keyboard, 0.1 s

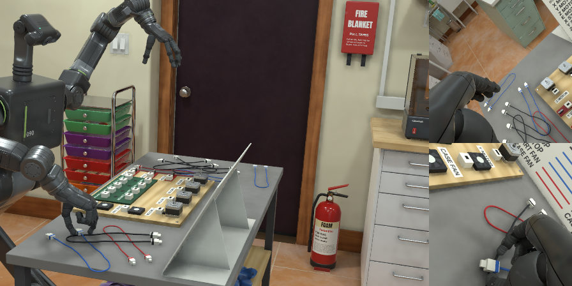R -322 621 1413, 1 100 0, 96 -1 28, 15, tips 15 27 123, 15 71 125, 7 44 70, -10 40 63, -22 39 57. L -181 236 2012, 0 100 0, -92 0 40, 96, tips 15 12 123, 21 -106 124, 4 -106 125, -13 -107 122, -28 -104 102. Base. Camera 1498, 1 25 97, 100 -5 0

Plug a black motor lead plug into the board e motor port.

R> r6 x3 thumb 0 7 -1 index 1 -6 -1 middle 0 0 -2 little 0 0 -1
